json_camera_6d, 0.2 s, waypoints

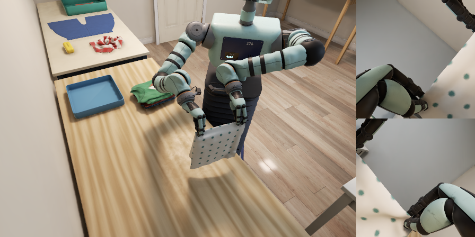R 78 50 786, 16 94 30, 40 22 -89, 0, tips 12 29 105, 18 41 105, 3 43 105. L 225 13 826, 15 94 30, -20 -27 94, 1, tips 12 -28 105, 18 -41 105, 2 -42 105. Base. Camera 851, 1 -72 -69
{"right": {"position": [0.078, 0.050, 0.786], "rotation": [0.904, -0.259, 0.342, 0.399, 0.220, -0.890], "gripper": 0.000, "thumb": [0.012, 0.029, 0.105], "index": [0.018, 0.041, 0.105], "middle": [0.003, 0.043, 0.105]}, "left": {"position": [0.225, 0.013, 0.826], "rotation": [-0.969, 0.200, -0.143, -0.195, -0.272, 0.942], "gripper": 0.001, "thumb": [0.012, -0.028, 0.105], "index": [0.018, -0.041, 0.105], "middle": [0.002, -0.042, 0.105]}, "base": [0.000, 0.000, 0.000]}

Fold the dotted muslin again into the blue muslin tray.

{"right": {"position": [0.080, 0.048, 0.773], "rotation": [0.939, -0.189, 0.288, 0.326, 0.210, -0.922], "gripper": 0.000, "thumb": [0.015, 0.053, 0.095], "index": [0.016, 0.027, 0.099], "middle": [0.004, 0.036, 0.102]}, "left": {"position": [0.231, 0.021, 0.803], "rotation": [-0.987, 0.138, -0.081, -0.114, -0.247, 0.962], "gripper": 0.000, "thumb": [0.015, -0.052, 0.095], "index": [0.016, -0.027, 0.098], "middle": [0.004, -0.034, 0.102]}, "base": [0.000, 0.000, 0.000]}
